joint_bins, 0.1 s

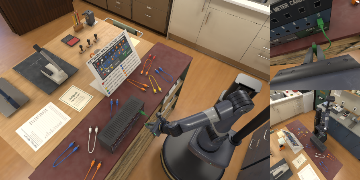R joints 45 9 109 128 -40 80, 280 -377 916, 0 -71 -71, -100 0 0, 15. Torso joints 338. Base. Camera 738 -172 2005, -48 -32 -82, -57 82 0

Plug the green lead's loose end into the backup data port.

131 131 125 129 130 125 1 128 128 128 128
